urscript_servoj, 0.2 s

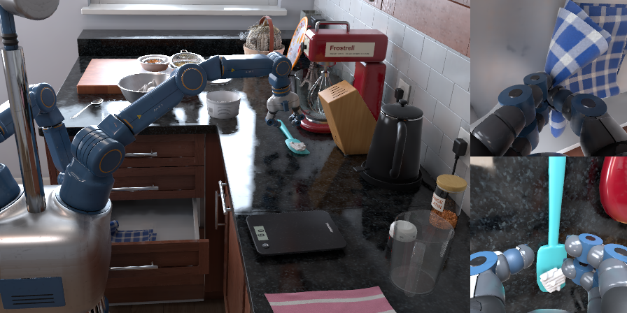R joints 45 42 -45 39 27 74 12, 313 -766 976, 12 -20 -97, 6 -98 21, 30, tips 0 -27 108, 15 25 109, -15 26 110. L joints -23 84 -5 106 -23 -9 136, 334 -94 556, -1 -32 -95, 0 -95 32, 0, tips 0 10 116, 18 -6 119, -16 -7 119. Torso joints 83. Camera -1348 -396 1664, 89 -11 -44, -11 -99 3
servoj([0.7805, 0.7289, -0.7876, 0.6797, 0.4682, 1.2917, 0.2152]) # right
rq_move(189) # right
set_thumb([0.000, -0.027, 0.108]) # right
set_index([0.015, 0.025, 0.109]) # right
set_middle([-0.015, 0.026, 0.110]) # right
servoj([-0.4038, 1.4590, -0.0828, 1.8474, -0.4034, -0.1623, 2.3676]) # left
rq_move(255) # left
set_thumb([0.000, 0.010, 0.116]) # left
set_index([0.018, -0.006, 0.119]) # left
set_middle([-0.016, -0.007, 0.119]) # left
set_torso([0.083])

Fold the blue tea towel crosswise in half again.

set_middle([-0.015, 0.025, 0.109]) # right
servoj([-0.3591, 1.5201, -0.1039, 1.8146, -0.4157, -0.2014, 2.3336]) # left
set_thumb([0.000, 0.002, 0.111]) # left
set_index([0.016, -0.001, 0.116]) # left
set_middle([-0.015, -0.002, 0.116]) # left
